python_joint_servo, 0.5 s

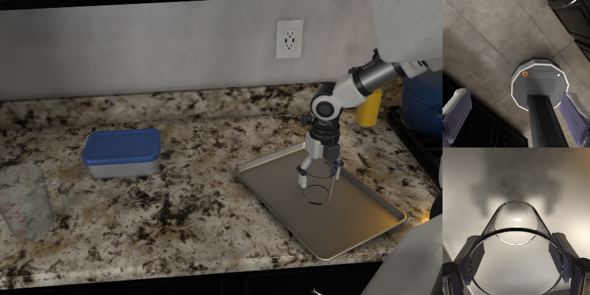R joints 145 62 105 -73 -49 47, 441 -539 62, 0 0 -100, -50 -87 0, 77. L joints 146 0 98 0 -48 0, 564 247 241, 0 0 -100, 0 -100 0, 96. Torso joints 755. Camera 68 229 733, 55 -61 -57, -75 -66 -3
right.servo_j([2.528, 1.079, 1.825, -1.267, -0.856, 0.825])
right.gripper.move(0.077)
left.servo_j([2.545, 0.002, 1.704, -0.001, -0.840, 0.000])
left.gripper.move(0.096)
torso.move(0.755)

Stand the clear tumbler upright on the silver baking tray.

right.servo_j([2.527, 1.082, 1.821, -1.265, -0.857, 0.819])
right.gripper.move(0.096)
